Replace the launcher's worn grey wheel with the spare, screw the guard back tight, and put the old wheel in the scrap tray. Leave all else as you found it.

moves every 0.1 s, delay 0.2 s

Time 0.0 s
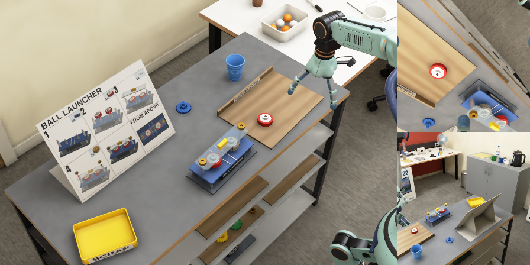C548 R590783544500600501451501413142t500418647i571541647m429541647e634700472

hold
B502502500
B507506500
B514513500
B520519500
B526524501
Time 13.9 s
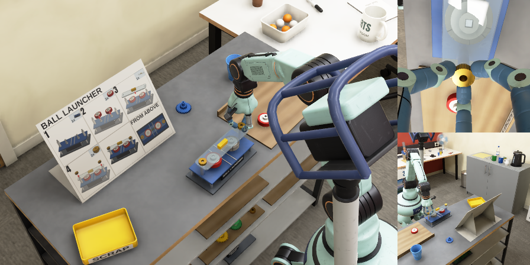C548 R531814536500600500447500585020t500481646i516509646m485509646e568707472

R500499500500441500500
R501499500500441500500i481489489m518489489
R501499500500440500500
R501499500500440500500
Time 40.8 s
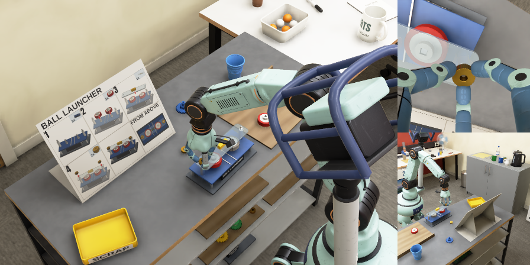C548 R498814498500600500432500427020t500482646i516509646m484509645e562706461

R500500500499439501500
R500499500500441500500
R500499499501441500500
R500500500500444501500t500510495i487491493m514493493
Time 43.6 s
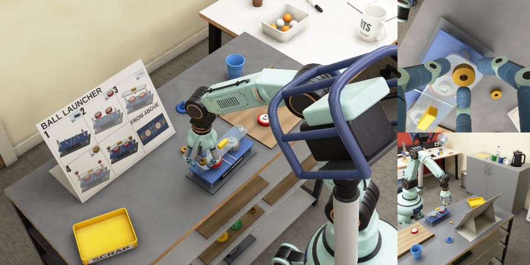C548 R498814498500600500435500576035t500474646i522513646m478513646e562706461

R500500500500559500500
R500500500500560500500
R500500500500560499500
R500500500501559499500
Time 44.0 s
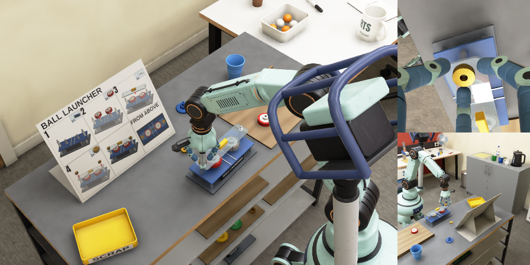C548 R498814498500600500520501598035t500474646i522513646m478513646e562706461

R500500500501560500500t500504500i496498500m503498500
R500500500500560500500
R500500500500555500500i496498500
R500500500500534500500t500504501i496498500m503498501
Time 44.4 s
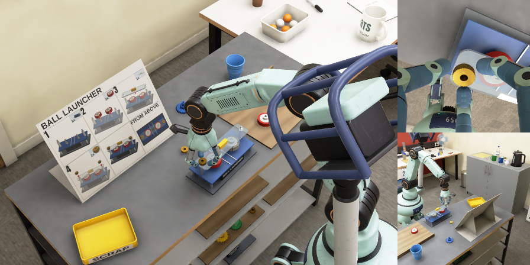C548 R498814498500600500583500556031t500477646i520512647m479512646e562706461

R500500500500512500500i496498500m503498501
Rt500504500i499499500m504498500
R500500500500495500500t500503498i496497498m504498498
R500500500500474500500t500508496i489494494m510494494
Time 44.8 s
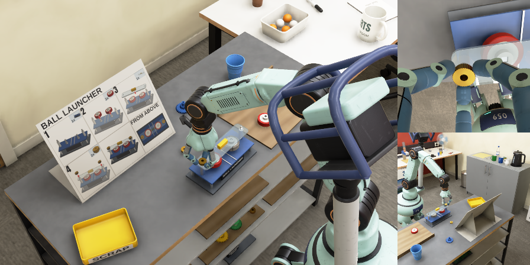C548 R498814498500600500598500518024t500480647i517510647m482510647e562706461

R500500500500452500500t500511495i485491492m514492492
R500500500500442500500t500511495i485491492m514493492
R500500500500441500500t500512494i484490491m516493491
R500500500500440501500t500514493i483489490m518492490
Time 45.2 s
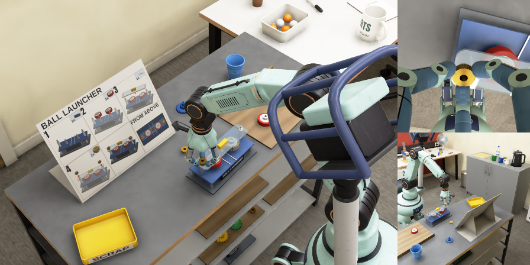C548 R498814498500600500579500561021t500482646i516510646m483508646e562706461

R500499500500441501500i482488489m519492490
R500499500500440500500t500514493
R500499500500440500500
R500499500499441500500
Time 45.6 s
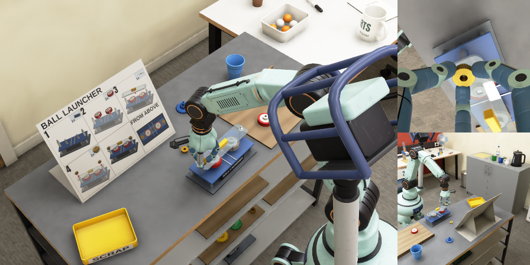C548 R498814498500600500491500600020t500482646i515510646m483508646e562706461

R500499500499440500500
R500500500500441501500
R500499500500440501500
R500499500500441500500
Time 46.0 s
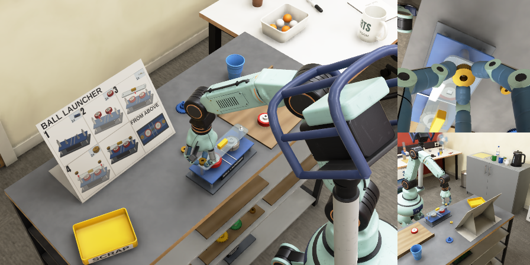C548 R498814498500600500423500564020t500482646i515509646m483509646e562706461

R500500500500440500500
R500499500500440500500
R500499500500440500500
R500500500500440501500
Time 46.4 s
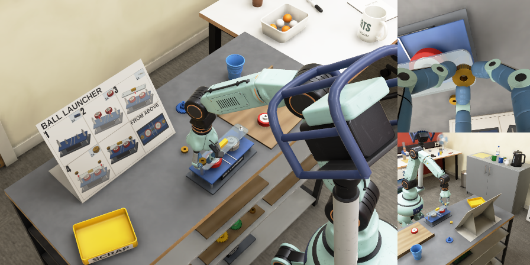C548 R498814498500600500402500482020t500482646i515510646m483509646e562706461

R500499500500440501500
R500499500500440500500
R499499500500440500500i483487489
R500499500500440500500
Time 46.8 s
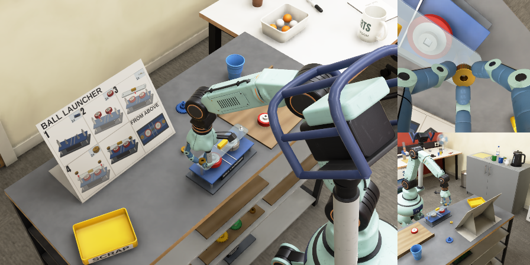C548 R498814498500600500452500412020t500482646i515510646m484509646e562706461

R500499500500440500500
R500499500500440500500
R500499500499444501500t500511495i486490492m514494493
R500499500500464501500t500504499i495497498m505498498
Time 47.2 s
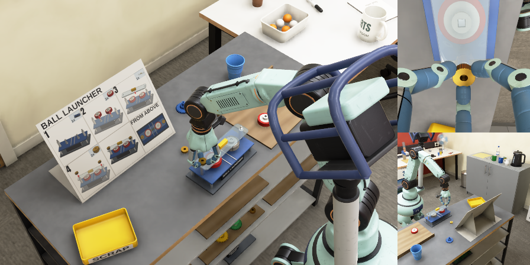C548 R498814498500600500548500412020t500482646i516509646m484509646e562706461

R500500500500486500500t500499500i501501500m499500500
Rt500497500i503501500m497501500
R500500500t500496500i504502500m496502500
hold
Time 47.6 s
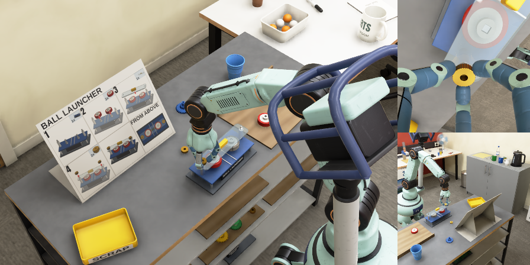C548 R498813498500600500574500433024t500480646i517510646m482509646e562706461

Rt500497500
R500500500500504500500t500498500i502501500m499501500
R500500500500525500500t500498500m499501500
R500500500500547500500m499501500
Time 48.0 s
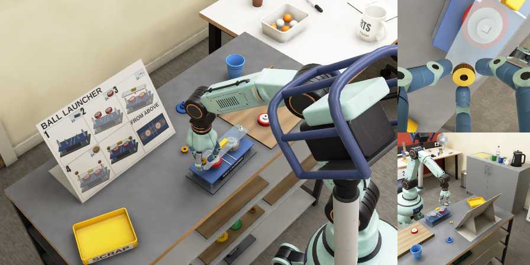C548 R498813498500600500573500432031t500476646i520512646m479511646e562706461

R500500500500557500500
R500500500500559499500
R500500500500560499500m500501500
R500500500500561499500
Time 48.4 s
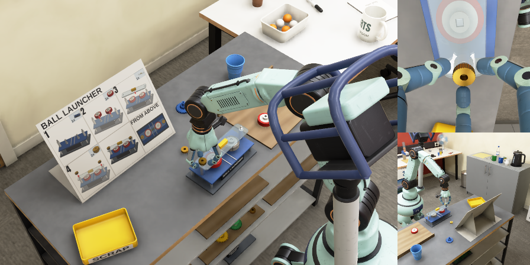C548 R498813498500600500514500401034t500475646i522512646m478512646e562706461

R500500500500560500500
R500500500500560500500
R500500500500560499500
R500500500500560499500
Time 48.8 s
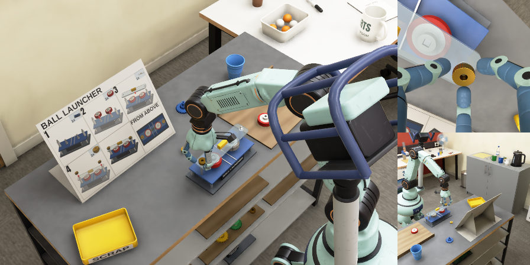C548 R498813498499600500424499435034t500475646i522512646m478513646e562706461

R500500500500560499500
R500500500500559500500
R500500500500560500500
R500500500500559499500
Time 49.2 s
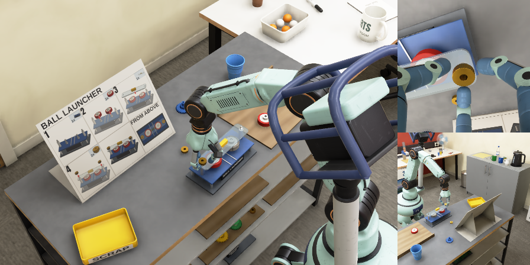C548 R498813498500600500400500509034t500475646i522512646m478513646e562706461

R500500500500559499500
R500500500500560500500
R500500500500561500500
R500500500500560500500
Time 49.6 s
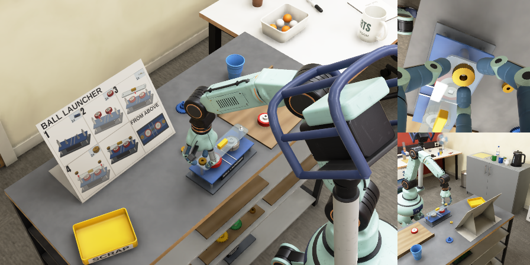C548 R498813498500600500454500589034t500475646i522512646m478513646e562706461

R500500500500560499500
R500500500500560499500
R500500500501560499500
R500500500501560500500t500505500i496498500m503498500
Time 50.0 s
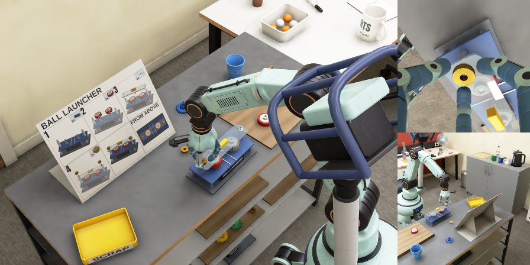C548 R498813498500600499540500592034t500475646i522512646m478513646e562706461

R500500500500560500500
R500500500500555500500t500505500i496498500m503498500
R500500500500534500500t500504500i496497500m504498500
hold
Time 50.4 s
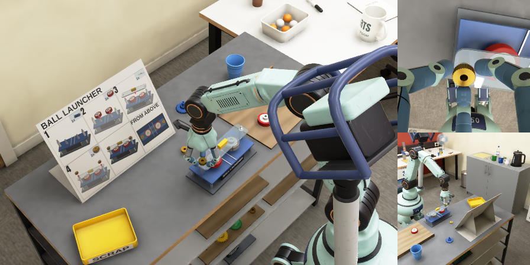C548 R498813498500600500596500528026t500480646i518511647m481511646e562706461

Rt500499500i499500500m504498500
R500500500500495500500t500506497i492496496m506496497
R500500500500475500500t500513494i484492491m513492492
R500500500500453500500i485492492
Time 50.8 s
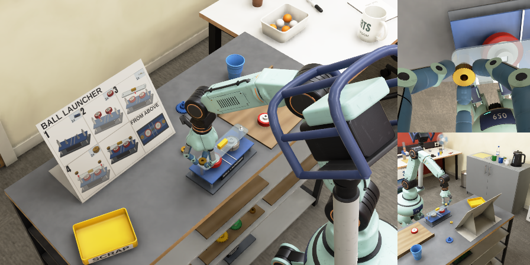C548 R498813498499600500598501519024t500480647i518510647m483510647e562706461

R500500500500443500500i486491492m514493493
R500500500500441500500t500513494i485489491m516493492
R500499500500439501500t500514493i483488489m518492490
R500499500500440501500t500515493i482487489m519491490
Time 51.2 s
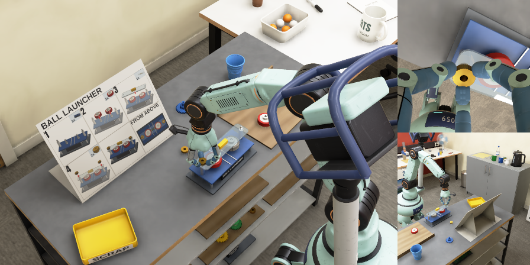C548 R498813498500600500555500583021t500482646i515510646m483509646e562706461

R500500500500441500500
R500499500500440500500
R500499500500440500500
R500500500500441501500
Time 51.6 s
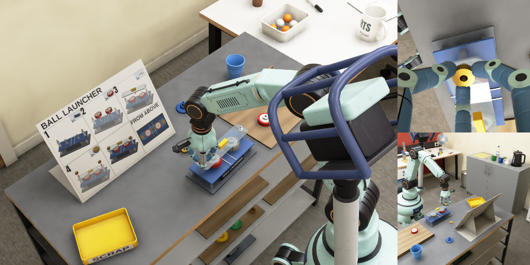C548 R498813498500600500481500598020t500482646i515509646m483509646e562706461

R500500500499441500500
R500499501500440500500
R500499501500440500500
R500499500500441501500
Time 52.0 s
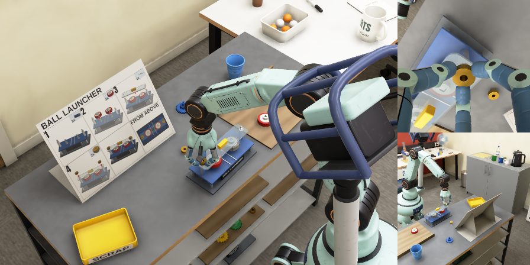C548 R498813498500600500411500546020t500482646i515509646m483509646e562706461

R500500500500440501500
R500500500500441500500
R500499500500440500500
R500499500500441500500
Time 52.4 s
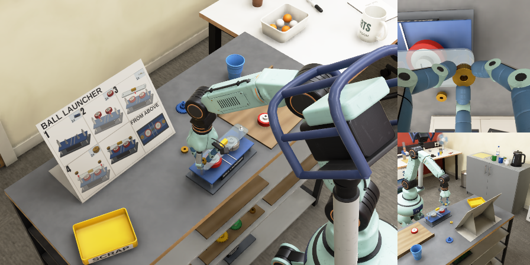C548 R498813498500600500413500450020t500482646i516509646m484509646e562706461

R500500500500441500500
R500500500500440500500
R500499500499441501500t500515492i483487489m519492490
R500499500499440501500
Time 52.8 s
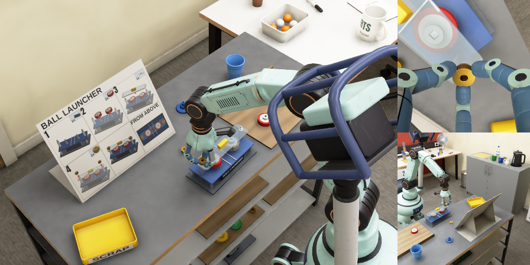C548 R498813498500600500473500404020t500482646i516509646m484509646e562706461

R500500500500441500500
R500500499500444500500t500511495i486490492m514493493
R500499500500465501500t500504499i495497498m505497498
R500499500500486501500t500499500i501501500m499500500
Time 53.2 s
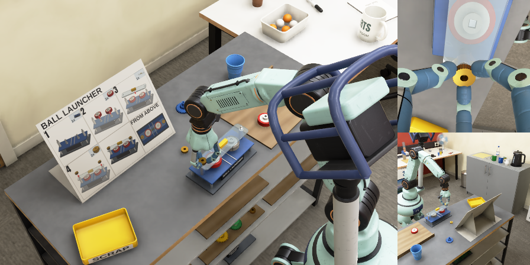C548 R498813498500600500557500418020t500482646i516509646m484509646e562706461

Rt500497500i503501500m497502500
Rt500496500i504502500m496503500
hold
Rt500497500m498501500
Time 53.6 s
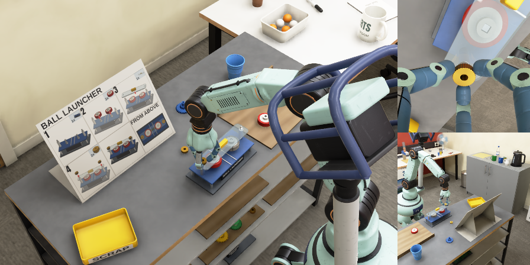C548 R498813498500600500573500432027t500479646i519511646m481511646e562706461

R500500500500504500500t500498500i502501500
R500500500500524499500t500498500m499501500
R500500500500547499500i501501500
R500501500500558500500
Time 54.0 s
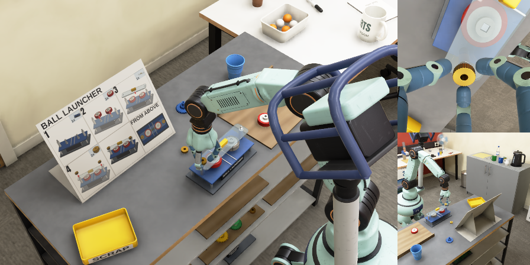C548 R498813498500600500562500422033t500476646i521512646m479512646e562706461

R500501500500560500500
R500500500500560499500
R500500500500559499500
R500500500500560499500
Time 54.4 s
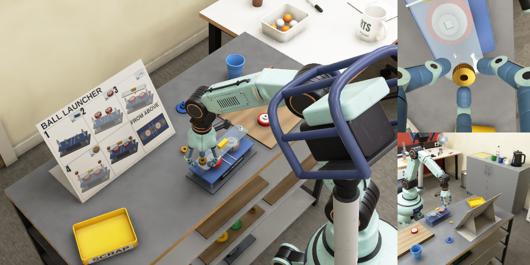C548 R498813498500600500480500402034t500475646i522513647m478513646e562706461

R500500500500559500500
R500500500500559500500
R500500500500559499500
R500500500500560499500
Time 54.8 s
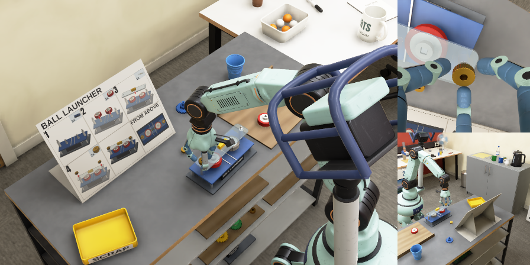C548 R498813498500600500417500445034t500475646i522513647m478513646e562706461

R500500500500560500500
R501500500500560500500
R500500500500559499500
R500500500500560499500
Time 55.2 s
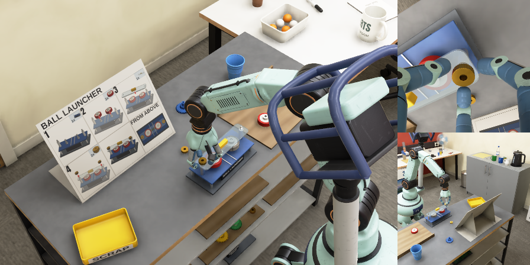C548 R498813498500600500409500541034t500475646i522513647m478513646e562706461

R500500500500559500500
R500500500500559500500
R500500500500559499500
R500500500500560499500
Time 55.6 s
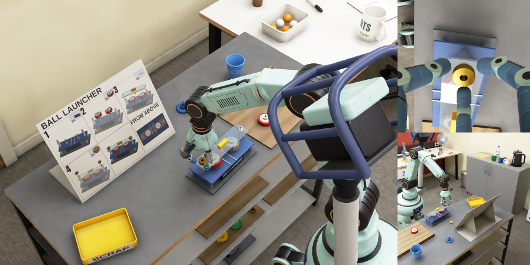C548 R498813498500600500464500593034t500475646i522513647m478513646e562706461

R500500500501559500500
R500500500501560500500
R500500500500560500500t500505500i496498500m503498500
R500500500500559500500
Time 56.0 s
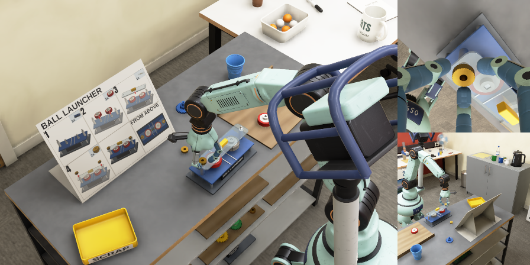C548 R498813498500600500551500586034t500475646i522513647m478513646e562706461

R500500500500555499500t500505500i496497500m503498500
R500500500500534499500t500504500i496497500m503498500
R500500500500513500500t500499500i496498500m503498500
Rt500499500i499500500m504498501
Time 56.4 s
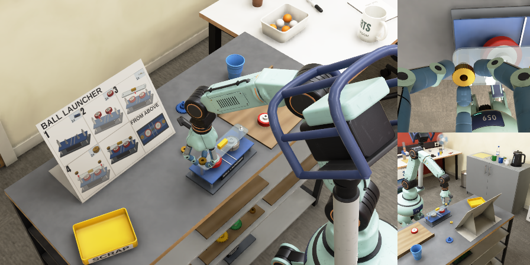C548 R498813498500600500598500519025t500480647i518510647m482511646e562706461

R501500500500495500500t500507497i493496496m506496497
R500500500500474500500t500513495i485492492m513493493
R500500500500452500500t500515493i482490490m516491490
R500499500500442501500t500515493i482489490m517492490
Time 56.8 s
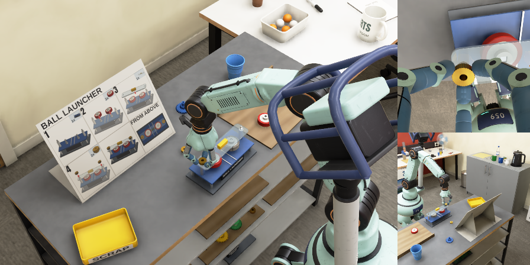C548 R498813498500600500595500533022t500481646i516509646m483509646e562706461

R500499500500440501500t500516492i481488488m519491489
R500499500500440500500
R500499500500440500500
R501499500500441501500i482488489
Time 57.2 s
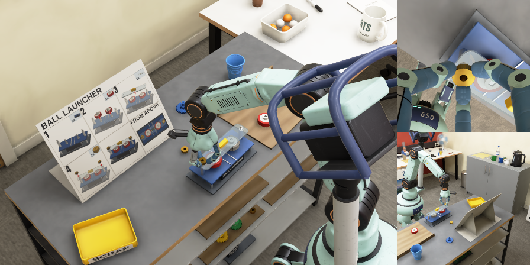C548 R498813498500600500545500589020t500482646i515509646m484509646e562706461

R501499500500440501500
R500499500500441500500
R500499500500440500500
R500499500500440500500
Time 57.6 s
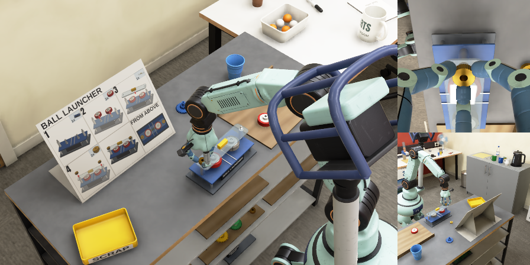C548 R498813498499600500459500591020t500482646i515509646m484509646e562706461

R500499500500440500500
R500499500500440500500
R500499500500440500500
R500499500500441500500
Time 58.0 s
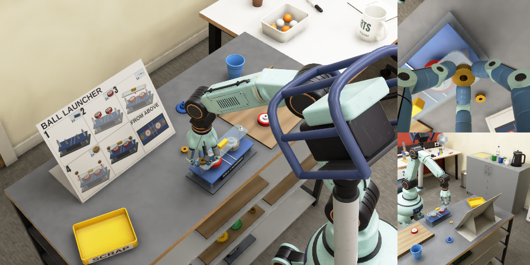C548 R498813498500600500403500526020t500482646i515509646m484509646e562706461

R500499500499441500500m519492490
R500499500499441500500
R500499500500440501500
R500499500500440501500
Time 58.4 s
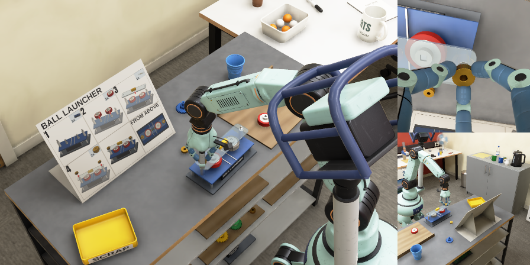C548 R498813498500600500419500441020t500482646i515509646m484509646e562706461

R500499500500440500500
R500499500500440500500
R500499500500441501500
R500499500500441501500
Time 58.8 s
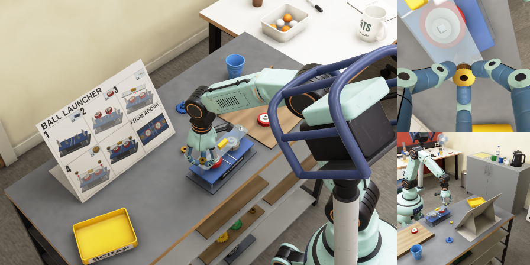C548 R498813498500600500507500400020t500482646i516509646m484509646e562706461

R500499500500444500500t500512495i486491492m514494493
R500499500500464500500t500504499i495497498m505498498
Rt500499500i501500500m499500500
R501500500500498500500t500497500i503501500m498501500
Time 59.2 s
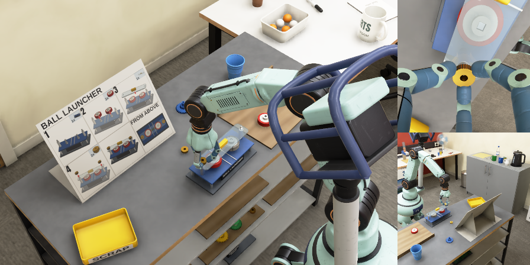C548 R498813498500600500570500429021t500482646i516509646m484510646e562706461

R500500500t500495500i504502500m497502500
hold
Ri503502500
R500500500500504500500t500499500m498501500
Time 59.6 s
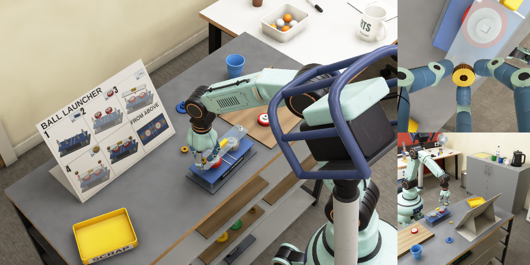C548 R498813498500600500574500432030t500477647i520511647m480511646e562706461

R500500500500525500500t500499500
R500500500500547500500t500499500
R501500500500557500500t500499500i501500500
R500500500500559500500
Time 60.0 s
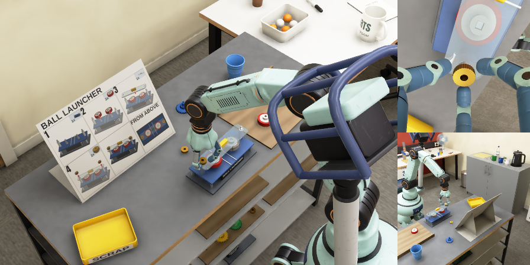C548 R498813498500600500545500411033t500475647i521513646m479512646e562706461

R500500500500560499500
R500500500500560499500
R500500500500560499500
R500500500500560500500
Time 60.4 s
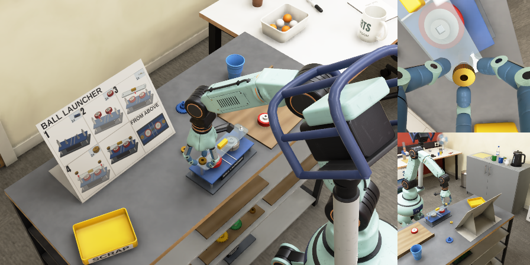C548 R498813498500600500459500409034t500475647i522512646m479512646e562706461

R500500500500559500500
R500500500500559499500
R500500500500559499500
R500500500500560500500
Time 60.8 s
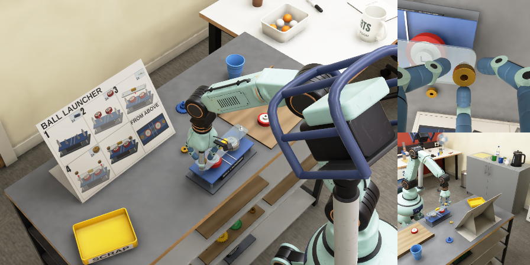C548 R498813498500600500406500465034t500475647i522512646m479512646e562706461

R500500500500560500500
R500500500500560500500
R500500500500558499500
R500500500500560499500
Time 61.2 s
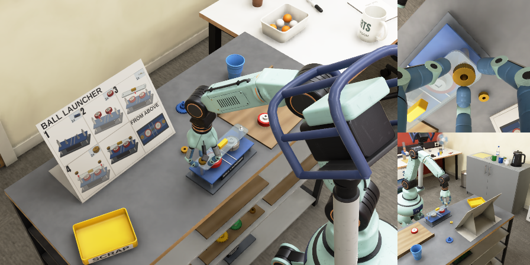C548 R498813498500600500414500551034t500475647i522512646m479512646e562706461

R500500500500560500500
R500500500500559500500
R500500500500560499500
R500500500500560499500
